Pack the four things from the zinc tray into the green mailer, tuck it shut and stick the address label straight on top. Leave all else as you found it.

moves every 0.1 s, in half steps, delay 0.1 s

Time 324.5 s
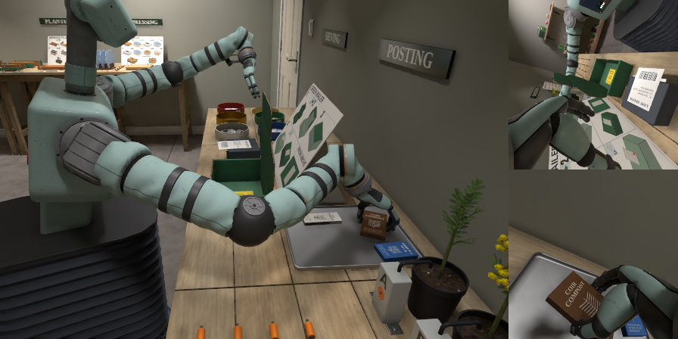C526 R578616418506599516593500464052t513507605i517572605m504573605e499581368 L503562539539592499503500600074t513504605i518417605m503418605e423549554

R497436501
R498462499
hold
hold
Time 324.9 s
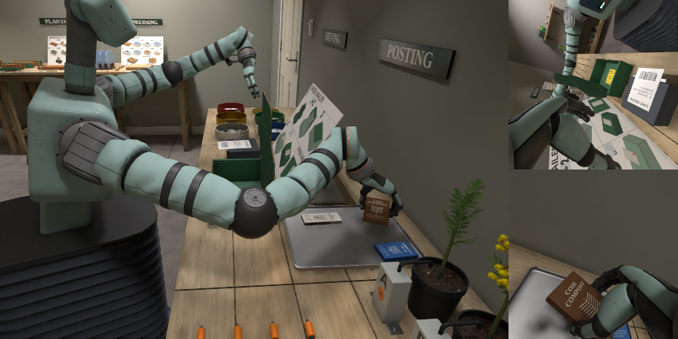C526 R579606418506599516593500464052t513507605i517572605m504572605e500576368 L503562539539592499503500600074t513504605i518417605m503418605e423549554

hold
R488494493500494500500
R475492484498486499500e492494468
R460490476498476499500
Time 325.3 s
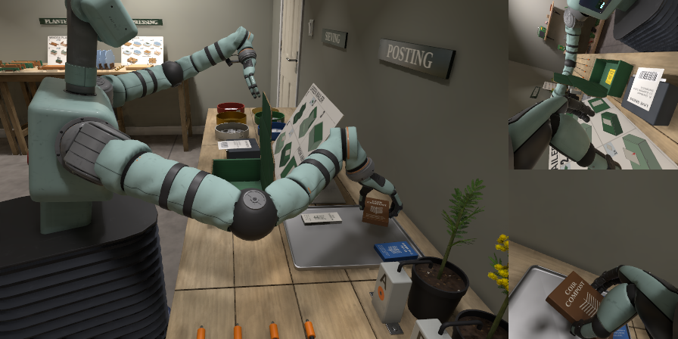C526 R577606417505599516594500467052t513507605i517572605m504572605e500576366 L503562539539592499503500600074t513504605i518417605m503418605e423549554

R448486470498468499500
R439486465496464498500
R438486464496462498500
R436486463498462499500
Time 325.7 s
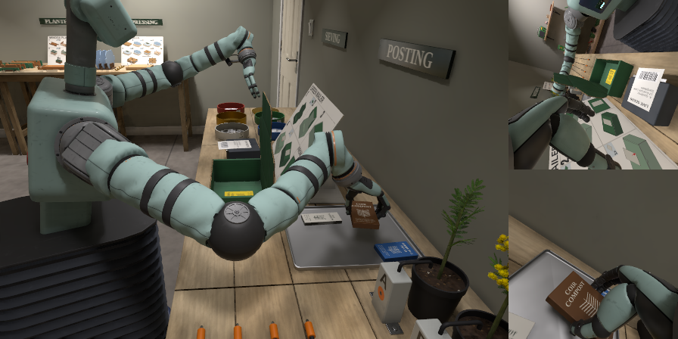C526 R566604411504599514599497490052t513507605i517572605m504572605e494574351 L503562539539592499503500600074t513504605i518417605m503418605e423549554

R435484465498462499500
R437484466496460500500
R438486464496460500500
R439488462497462501500
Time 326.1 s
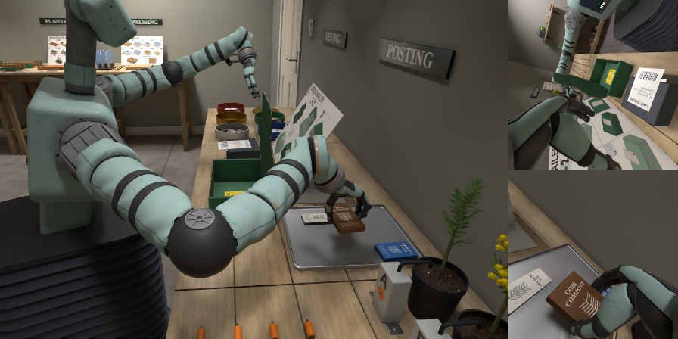C526 R552602403502599512598496519052t513507605i517572605m504572605e484567335 L503562539539592499503500600074t513504605i518417605m503418605e423549554

R439486462497462501500
R439484462496462498500
R438484464496462498500e446450466 Le505502496
R436486468496462500500e450516466 Le505504496
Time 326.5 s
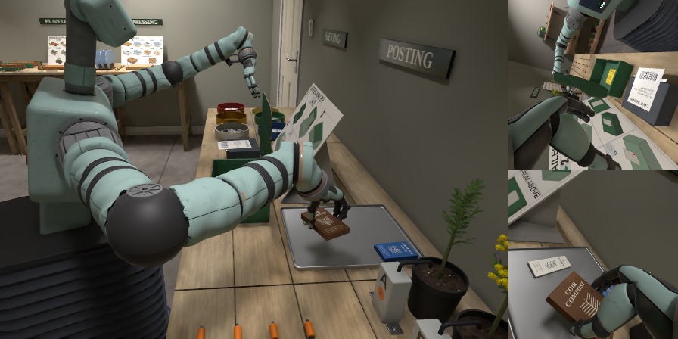C526 R540599395500600510588495547052t513507605i517572605m504572605e471553324 L503562539539592499503500600074t513504605i518417605m503418605e423549553

R435486465497462501500
R438486464498462499500
R440488468496462498500
R439488487496462500500
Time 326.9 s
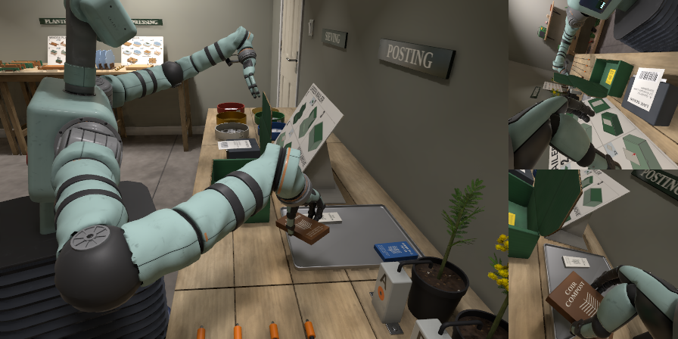C526 R526597388499600507572495570052t513507605i517572605m504572605e460561317 L503562539539592499503500600074t513504605i518417605m503418605e424550553

R438488510496462500500t501526495m500491498
R437488528496460500500
R439488538496460500500
R440488540496462498500
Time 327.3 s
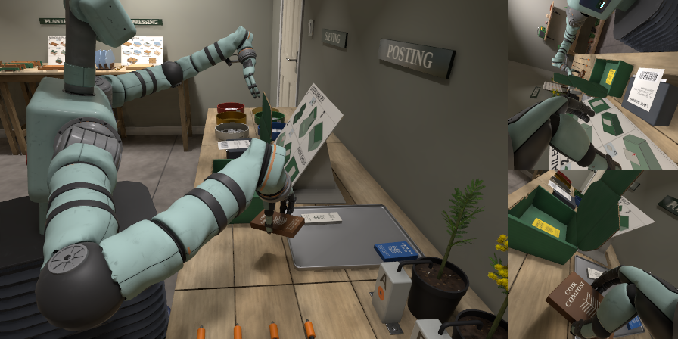C526 R513596391499600504548497587052t513507604i517572605m503572605e455566315 L503562539539592499503500600074t513504605i518417605m503418605e424550553

R441490541496462498500t500524496i500485499
R442492544496462500500t500523497i500486499m500492499
R443492547497464501500t501522497i500487499
R452490560499472502500t501521497
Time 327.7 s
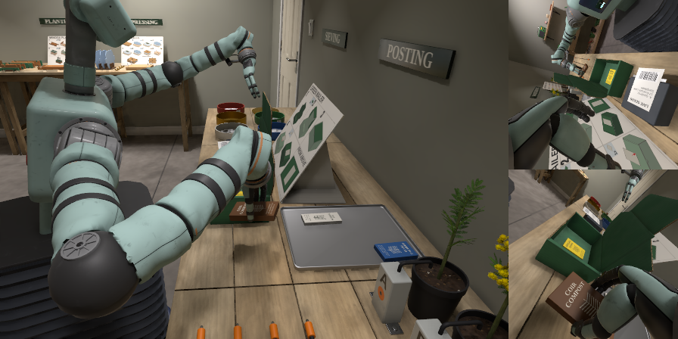C526 R501594400500600500522500598052t512507604i517572605m503573605e458563316 L503562539539592499503500600074t513504605i518417605m503418605e424550553

R463488573501480503500i500488499m500493499
R476490569503488504500
R486492556503496504500e537416541
R492492544e535460532
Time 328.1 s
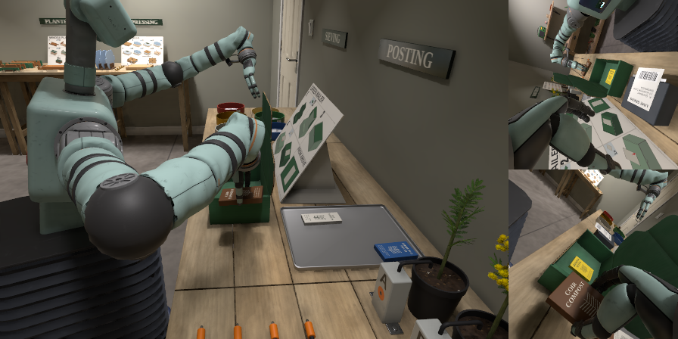C526 R495593415498600499509501600052t512507604i517572605m503573605e468548322 L503562539539592499503500600074t513504605i518417605m503418605e424550553

R493492542504502502500e542524523
R492494553503502504500e563572534
R494496579502500505500
R493498601502500505500
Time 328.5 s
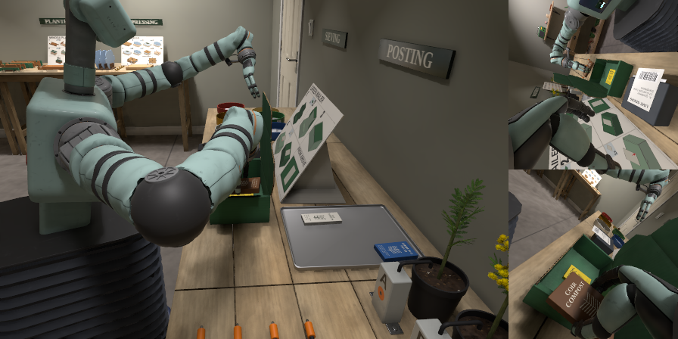C526 R493593426495600500510501600052t512507604i518572605m503573605e477550329 L503562538539592499503500600074t513504605i518417605m503418605e424550553

R490504603503504506500
R487518591502512508500
R492540570503518511500
R496560550503522511500
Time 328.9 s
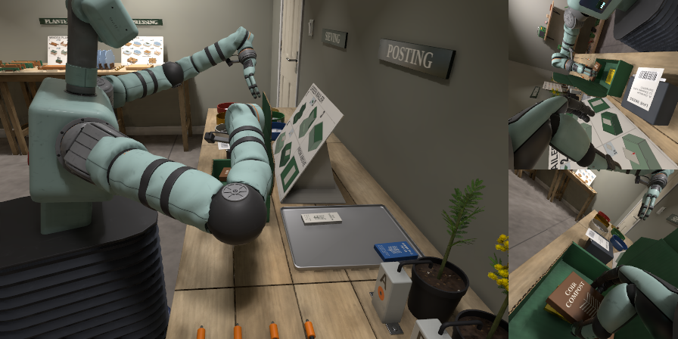C526 R492597447489599500515501599052t512507604i518572605m503573605e495565349 L503562539539592499503500600074t513504605i518417605m503418605e424550554

R498572529502518508500
R500572513503512504500
R500556504
R498534499t501514499i500491500m500495500
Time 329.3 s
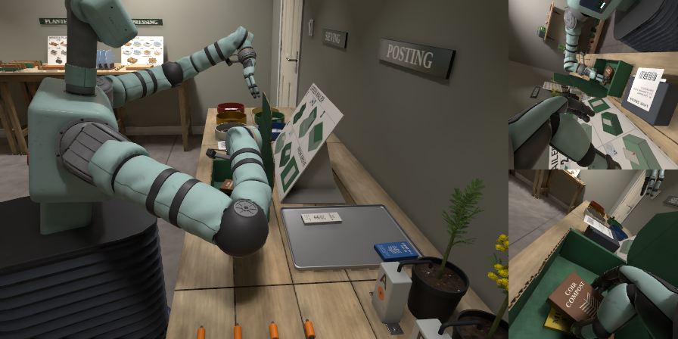C526 R492612453484599503526501597052t512507604i518572605m503573605e496576356 L503562539539592499503500600074t513504605i518417605m503418605e423550554

Rt500503500i500498500m500499500
R498500499t500499500i500501500m500501500
Rt500499500i500502500m500501500
R498498499t500499500i500502500m500502500
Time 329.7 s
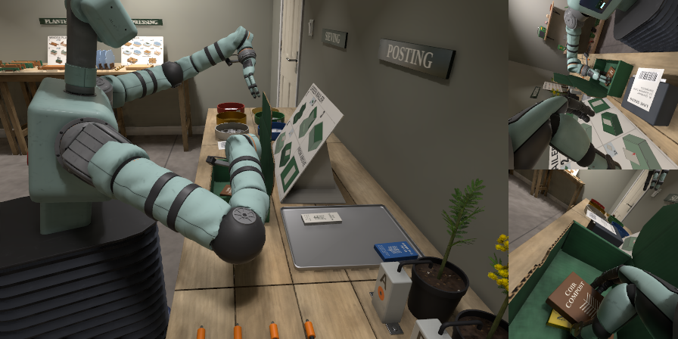C526 R492615453484599504526501597056t512505604i518574605m503574605e495580355 L503562539539592499503500600074t513504605i518417605m503418605e423550554

Rt500498500i500502500m500503500
Rt500492500i500506500m500506500
Rt501491500i500507500m500507500
Rt501494500i500505500m500504500
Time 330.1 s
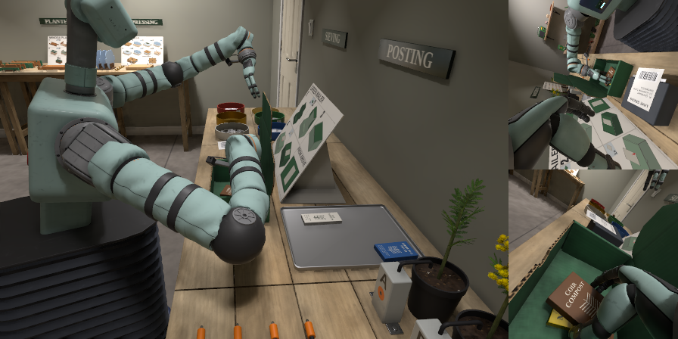C526 R492615453484599504526501597066t512500604i518579605m503579605e495580355 L503562539539592499503500600074t513504605i518417605m503418605e423550554

hold
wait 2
R497478496t500501500
R499458490500496496500
R496438478499488488500
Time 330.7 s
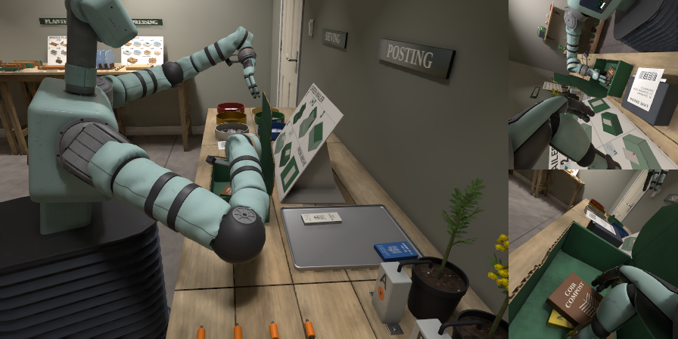C526 R492613453484599504526501597073t512496604i518582605m503582605e495579355 L503562539539592499503500600074t513504605i518417605m503418605e423550554

R492424464496482482500e500448479
R493428451496480482500
R495442438497482485500
R504464416497490489500
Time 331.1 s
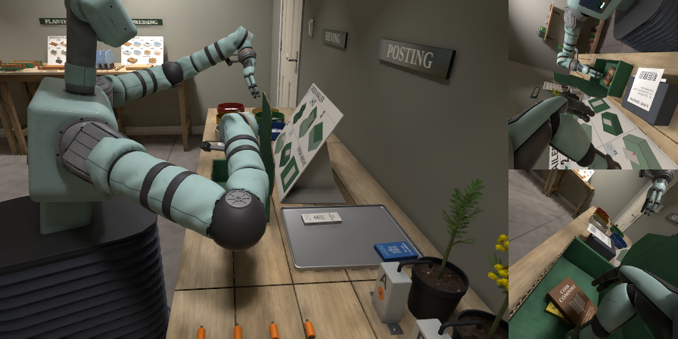C526 R491599446495600501515500599072t512497604i518582605m503582605e494567349 L503562539539592499503500600074t513504605i518417605m503418605e423550553

R511482399498496495500
R514492394
R513496396499498502500
R511498404498498504500e395314489
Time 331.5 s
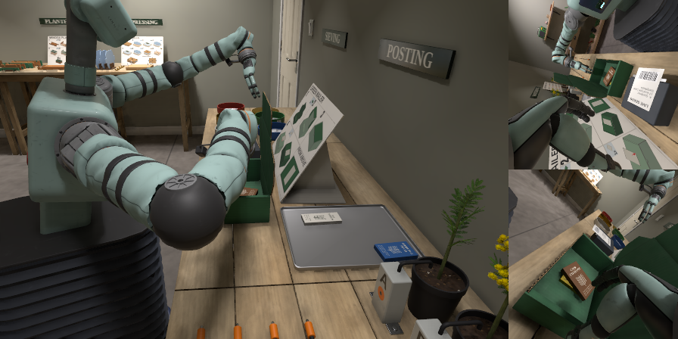C526 R493595425501600500510500600072t512497604i518582605m503582605e478550330 L503562539539592499503500600074t513504605i518417605m503418605e423550553

R513498409497500501500e407344516
R515494406e420420505
R512494397499502497500e426470485
R516494399500504500500t500495500i500504500m500505500e443496476
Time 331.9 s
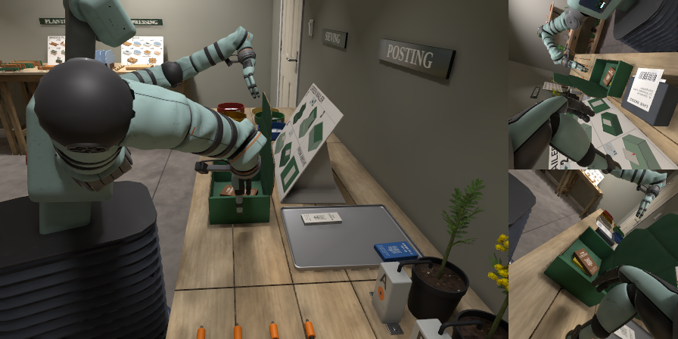C526 R496595405500600500509500600072t512497604i518582605m503582605e457519329 L502562539539592498503500600074t513504605i518417605m503418605e424550553

R528498422499510502500t500490498i500509498m500510499e473514479
R548502453497520501500t500490497i500509497m500511498e508526486
R569504485497530501500t500493497i500506497e537528495
R583506506497536501500
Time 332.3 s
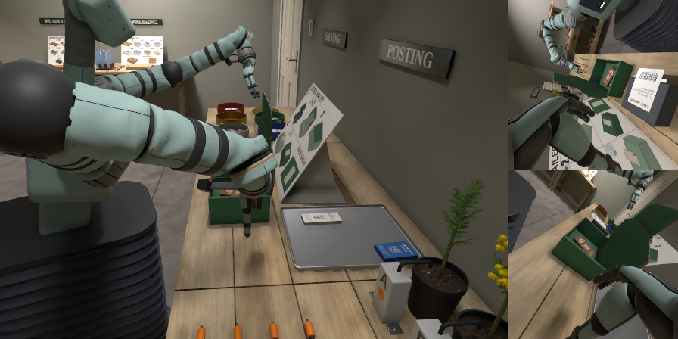C526 R503594389501600501518499598080t512489603i518589604m503590605e448520325 L503562538539592499503500600074t513504605i518417605m503418605e424550553

R585510514498538499500
R584510513498538499500i500504498
R579510509498538499500
R580512504499540497500
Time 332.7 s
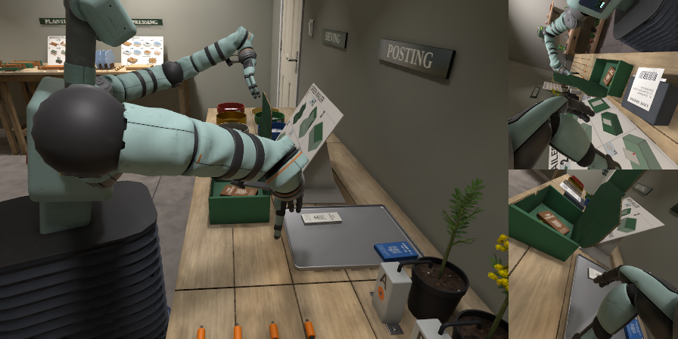C526 R522597390499600499544501590080t512485601i518590604m503594603e460526326 L503562539539592499503500600074t513504605i518417605m503418605e424550553

R584512504500540496500
R587514504499540497500
R588514506499540497500
R587512511499540497500
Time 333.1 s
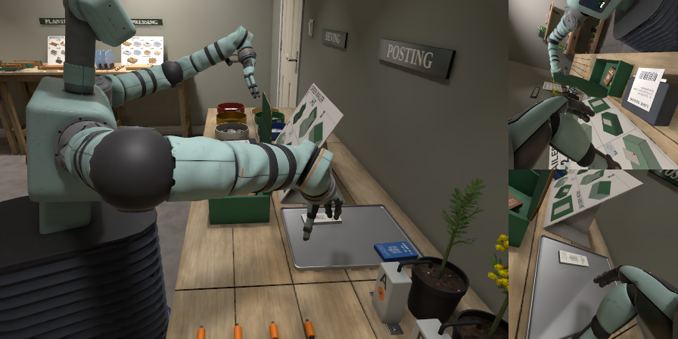C526 R540600391499600499568501573080t512485601i517590604m503594603e471538327 L503562539539592499503500600074t513504605i518417605m503418605e423549553

R586510510499540497500
R585510507499540497500
R583510506499540497500
R582512508500540496500
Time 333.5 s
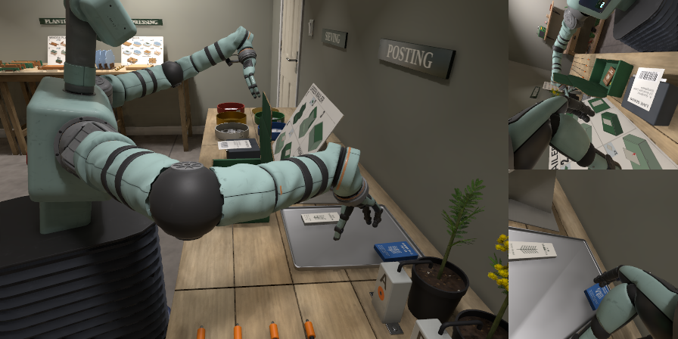C526 R560603392498600500586502550080t512485601i517590604m503594603e483551334 L503562539539592499503500600074t513504605i518417605m503418605e423549553

R584516509500540496500
R578518510499536497500
R559512509497528496500
R537506507497518496500
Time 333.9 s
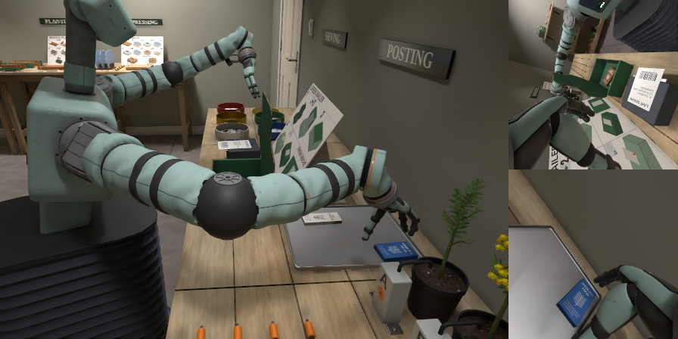C526 R578607393498600501597501524080t512485601i517590604m503594603e493559346 L503562539539592499503500600074t513504605i518417605m503418605e423549553

R516500504499510497500
hold
hold
hold
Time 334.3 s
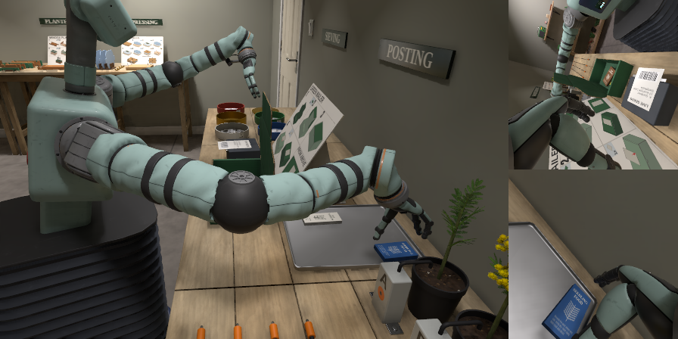C526 R583608394499600500599501516080t512485601i517591604m503594603e496561352 L503562539539592499503500600074t513504605i518417605m503418605e423549554

R495522502
R495544502
R496540500
R496526500
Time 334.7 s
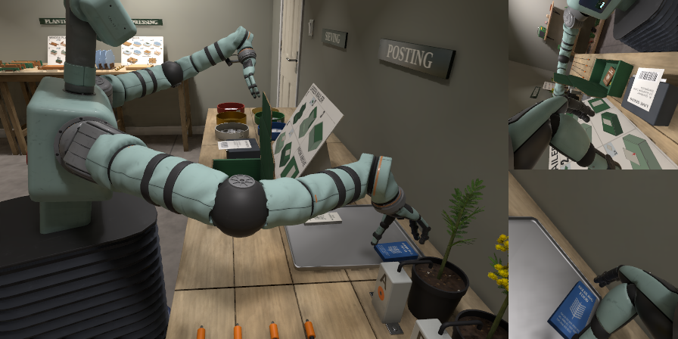C526 R583613394500600500599500516080t512485601i517591603m503594603e496564352 L503562539539592499503500600074t513504605i518417605m503418605e423550553

R490516501
R484512500
R488506498i500505498
Ri500503498
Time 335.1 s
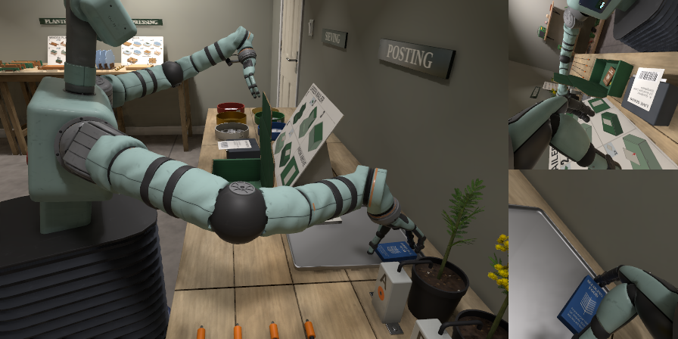C526 R581618394500600500599500516080t512485601i518591603m503594603e495566351 L503562539539592499503500600074t513504605i518417605m503418605e423549553

Ri500501499
Rt500503502i500493503m500497502
Rt500508503i500488503m500491502
Rt500513503i500488502m500487501
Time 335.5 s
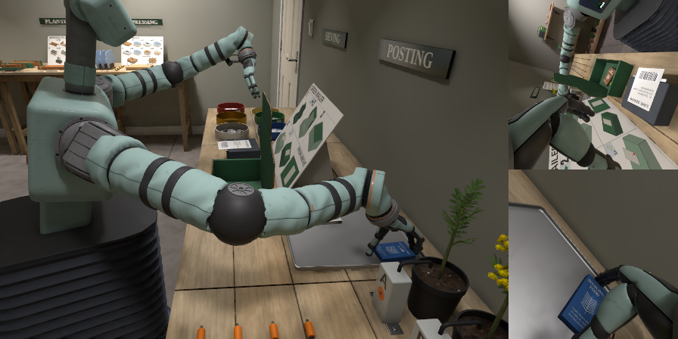C526 R581619394500600500599500516080t512485601i518592603m503593604e495566350 L503562539539592499503500600074t513504605i518417605m503418605e423549553

Rt501504501i500500501m500497500
Rt501508502i500499501m500499500
Rt500514503i500491503m500499501
R497496501t500517503m500495501
